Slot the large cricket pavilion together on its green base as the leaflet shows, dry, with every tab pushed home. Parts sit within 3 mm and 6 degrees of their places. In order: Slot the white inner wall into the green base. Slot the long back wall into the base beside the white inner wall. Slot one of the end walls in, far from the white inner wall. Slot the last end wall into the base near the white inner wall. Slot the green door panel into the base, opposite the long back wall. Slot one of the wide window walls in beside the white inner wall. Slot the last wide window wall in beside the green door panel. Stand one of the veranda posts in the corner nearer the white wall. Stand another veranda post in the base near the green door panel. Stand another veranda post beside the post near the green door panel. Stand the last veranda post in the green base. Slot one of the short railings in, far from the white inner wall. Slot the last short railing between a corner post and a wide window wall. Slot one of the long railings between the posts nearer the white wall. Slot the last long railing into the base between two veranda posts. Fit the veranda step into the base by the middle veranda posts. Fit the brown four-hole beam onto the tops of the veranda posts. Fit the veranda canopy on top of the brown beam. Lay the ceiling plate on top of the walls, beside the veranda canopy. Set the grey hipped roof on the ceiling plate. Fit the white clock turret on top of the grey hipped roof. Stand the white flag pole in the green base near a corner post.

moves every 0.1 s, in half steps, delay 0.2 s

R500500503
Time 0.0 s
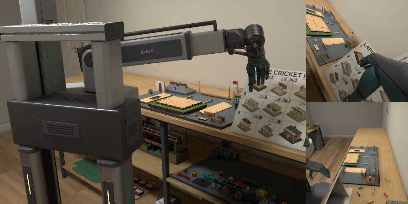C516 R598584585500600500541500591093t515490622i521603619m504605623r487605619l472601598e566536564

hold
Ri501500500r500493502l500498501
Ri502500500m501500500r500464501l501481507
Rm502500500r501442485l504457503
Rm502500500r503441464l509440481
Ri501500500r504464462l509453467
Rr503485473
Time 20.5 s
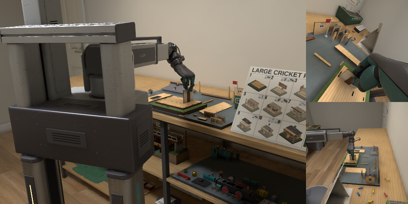C516 R543611690502600499570498429004t515538622i523557622m507557623r492529566l483531558e510559685

Rr500501506l499500504
Rr499501506l499501508
Rr499502506l500501508
Rl500501506
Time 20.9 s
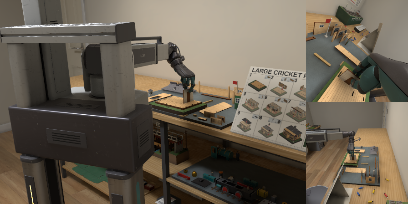C516 R543611690502600499570498429014t515533622i524562623m507563623r492530572l482531562e510559685

R500492500
R500478500r500500501l500501502
R512462501500494500500
R529444504500486500500
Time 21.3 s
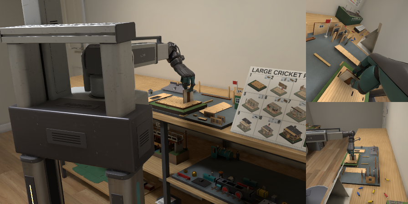C516 R543610690502600499570498429014t515533622i524562623m507563623r491531578l482532569e510559685

R547452506500476500500l500500501
R562476509500468500500
R569494510500464500500
R569498510500462500500
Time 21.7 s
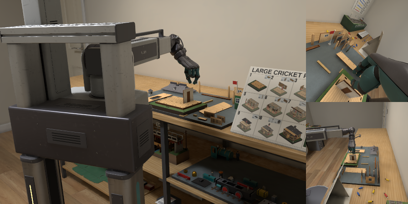C516 R550600691501600499579498439014t515533622i524562623m507563623r491531579l482532570e513550683

R569500510500464500500
R569502510501464498500
R569502510501462498500
R569500510500462500500
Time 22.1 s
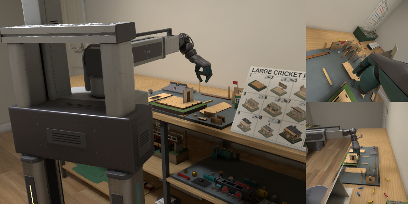C516 R566599693501600499593499463014t515533622i524562623m507563623r491531579l482532570e524549679

R571500511500462500500
R572502509503462500500
R572502509503462500500
R569500510501464498500
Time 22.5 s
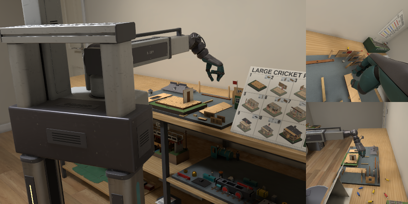C516 R581599695500600498600499491014t515533622i524562623m507563623r491531579l482532570e536549675

R569500510501464498500
R571502511500462500500
R571502511502462501500
R572500509503462500500
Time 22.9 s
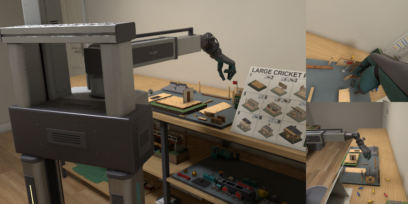C516 R596599697501600499598500519014t515533622i524562623m507563623r491531579l482532570e550549670

R570500508501462498500
R569502510500464500500
R569510510502464501500
R566520510502464501500
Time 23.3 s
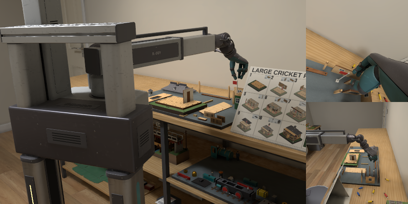C516 R611599699501600499589500546014t515533622i524562623m507563623r491531579l482532570e567549667

R553536508500472500500
R534550504501482498500
R518548503503490500500
R507534500
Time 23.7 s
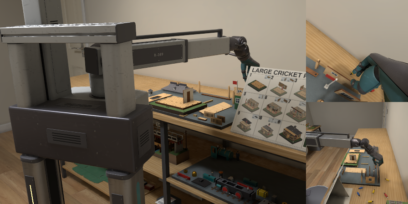C516 R624605700500600499576501565014t515533622i524562623m507563623r491531579l482532570e584552665

R500518500500500500500
hold
hold
hold
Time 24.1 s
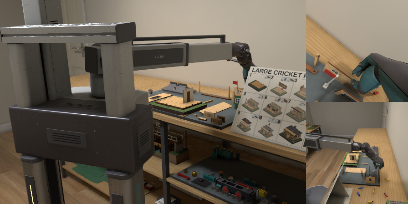C516 R625611700500600499574500567014t515533622i524562623m507563623r491531579l482532570e587559664

R502500501
hold
R500502503
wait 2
R500500500
R498508499
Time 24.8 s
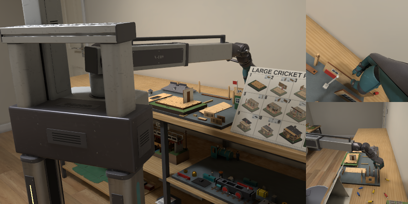C516 R625612701500600499574500567014t515533622i524562623m507563623r491531579l482532570e587559665

R498516499
R498522499
R501524498
R500522500
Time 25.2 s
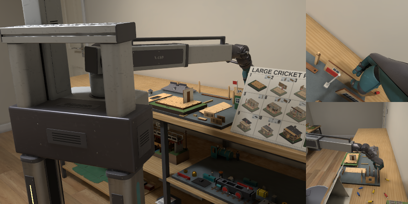C516 R625614700500600499574500567014t515533622i524562623m507563623r491531579l482532570e587561664

R500516500
R500508500
hold
Rt500502500i500498500m499497500
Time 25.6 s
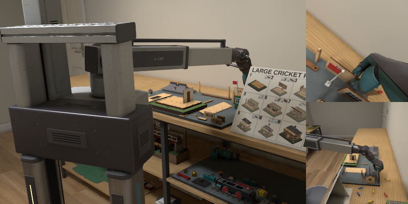C516 R625618700500600499574500567014t515533622i524562623m507563623r491531579l482532570e587565664

Rt500506500i500495499m499494500
Ri500495499m500494500
Rt500505500i500495499m500494500
Rt500505500i500496499m500494500
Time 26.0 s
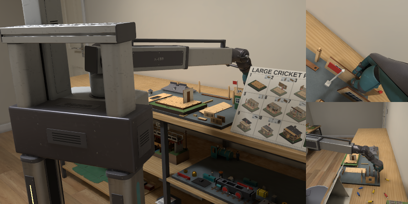C516 R625618700500600499574500567007t515536622i524559622m506559623r491531579l482532570e587565664

Rt500503500i500496499m500497500
Rt501503499i500499500m500498499
Rt501508496i499498499m500496497r500499497l501500499
Rt502513494i499496499m499493496r500499496l501499496
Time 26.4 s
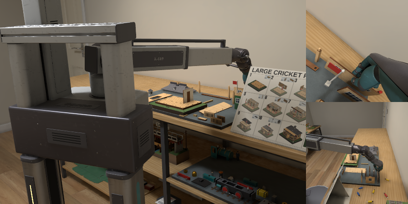C516 R625618700500600499574500567001t515538623i524555621m506555624r491531579l482532570e587565664

Rr500499496l502499496
Ri499495499r500499496l502499496
Rr500499496l502500496
Rr500499496l501499496
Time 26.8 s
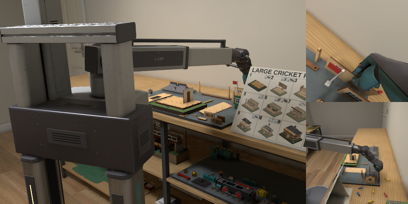C516 R625618700500600499574500567000t515540622i524555621m506555623r491530575l483531566e587565664

R499500502r500499496l501499496
Rr500499496l500499496
Rt501512495r500499496
Rr500499496l500501498
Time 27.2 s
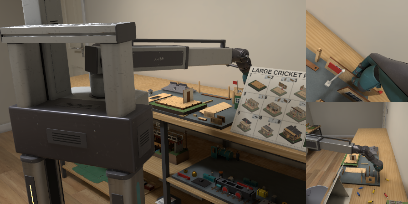C516 R625618700500600499574500567000t515540622i523554621m506555623r491529571l484530561e587565664

Rr500500496
hold
R500496500t501511496i499496499r500500497l500500499
R500488500t501510496i499497499m500494497r500500497
R500478500r500500497
R499466502
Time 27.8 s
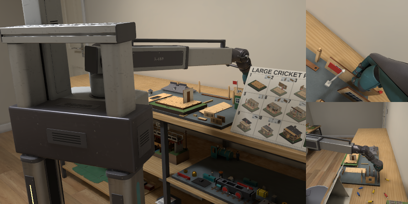C516 R625618700500600499574500567000t515540622i523554621m506555623r492528566l483531557e587565664

R499448502t501509496m500495498r500501498
R500424500i500497499
R500408500
R499400502r500500498
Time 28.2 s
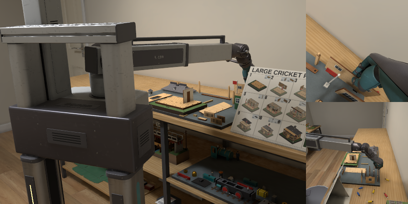C516 R625610700500600499574500567000t515540622i523554621m506554623r492528565l483531556e586558664

R489402502t501509497
R470408504
R445438505
R417478507
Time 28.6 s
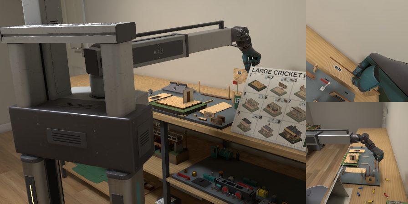C516 R624589700500600499574500567000t515539622i524554621m507555623r492529564l483531556e585540664

R401508508
R397520508502502501500
R399522507
R401522508
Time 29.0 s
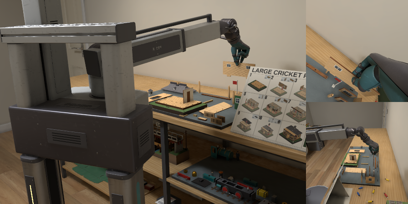C516 R607582701501600499574500567000t515539622i524554621m507555623r492529564l483531556e570534664

R401522508
R399522507
R399522507
R401522508499502502500
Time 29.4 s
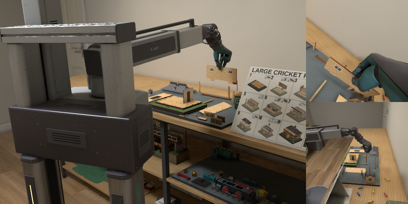C516 R585587703501600500575499566000t515539622i524554621m507555623r492529564l483531556e549539663

R401522508
R398520509
R404526508500500500500
R414534508
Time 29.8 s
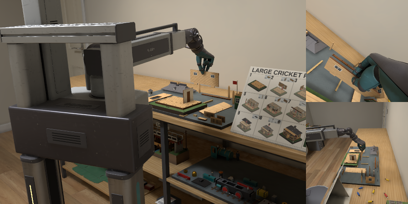C516 R563592704501600500575499566000t515539622i524554621m507555623r492529564l483531556e529543663

R435544505
R462550502
R484544501
R496530502
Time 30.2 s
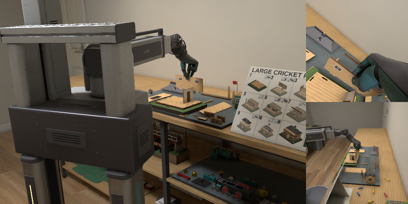C516 R544599706501600500576499565000t515539622i524554621m507555623r492529564l483531556e512549663

R500516503
hold
R501502498
hold
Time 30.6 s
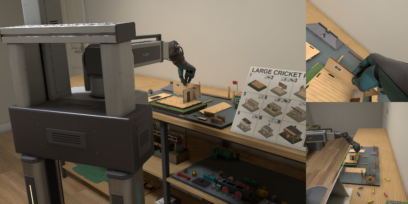C516 R541606706501600500575499566000t515539622i524554621m507555623r492529564l483531556e510555663

hold
R502500501
hold
R503500502
hold
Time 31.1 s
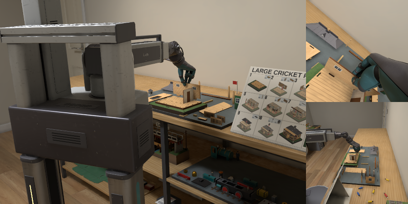C516 R541607706501600500575499566000t515539622i524554621m507555623r492529564l483531556e510555663

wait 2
R500502500
R500506500501496498500
R500506500
R501504498
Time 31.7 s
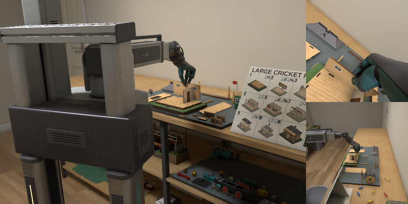C516 R541607706501600500575499566000t515539622i524554621m507555623r492529564l483531556e510555663

R502502501
R502502501
R502504501
R502506501
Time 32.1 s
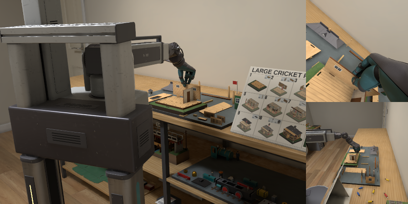C516 R541608706502600501574498567000t515539622i524554621m507555623r492529564l483531556e510556662

R502508501
R502510501
R503510500
R503510500
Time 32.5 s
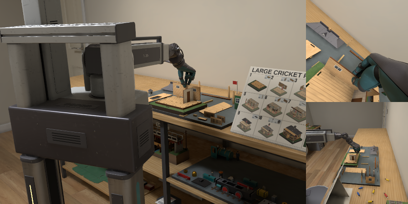C516 R541609706502600501574498567000t515539622i524554621m507555623r492529564l483531556e510557662

R502508501t502509496
hold
hold
Rt501504499i500499500m499497499r500500499
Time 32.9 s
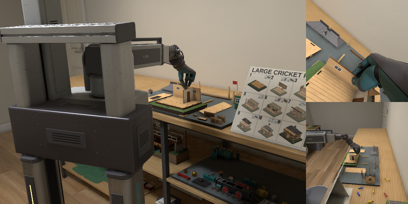C516 R541611706502600501574498567000t515540622i524554621m507555623r492529564l483531556e510559662

Rt500500501i500501500m500501500r500500501
Rr499500500
Rt500500499r500500499
Rt500499499i500501500m500501500r500500499
Ri500501500m500502500
Rt500495500i500505501m500505500r500500501
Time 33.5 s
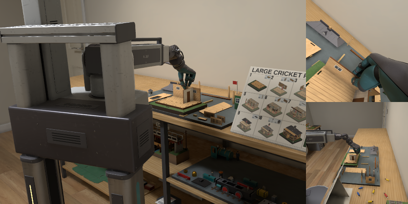C516 R541611706502600501574498567003t515538622i524555621m507556623r492529565l483531556e510559662

Rt500495500i500506501m500506499r500500503l500500505
Ri500505501m500505500r499502509l500499507
Rl499501509
R500492500r499501506l500501505
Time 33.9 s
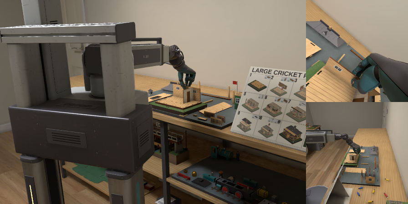C516 R541611706502600501574498567011t515534622i524560622m507560623r492529566l483530557e510559662

R500480500r500501504l500501503
R513468495r500501503l500501502
R536456487r500501503l500501505
R563466476l500501505
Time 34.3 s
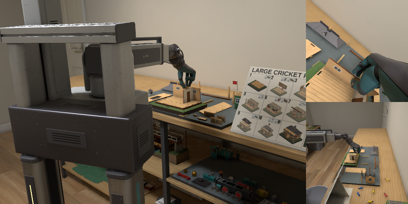C516 R541609706502600501574498567015t514532622i524562623m507563623r491530575l482531565e510557662

R587490466
R601508461
R602514459
R602514459500500500500
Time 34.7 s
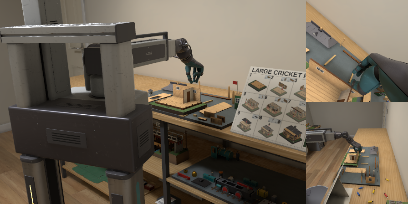C516 R554603701501600501574499567015t514532622i524562623m507563623r491531579l482532570e521552658

R599512460
R599512460
R602514459
R601514461
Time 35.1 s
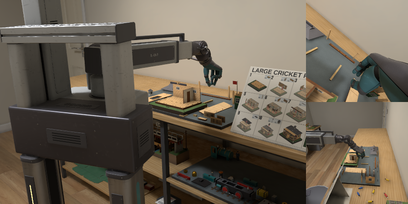C516 R576605692501600501574499567015t514532622i524562623m507563623r491532579l482532570e540554652

R598512462
R589510465
R570510474497500500500
R547510482
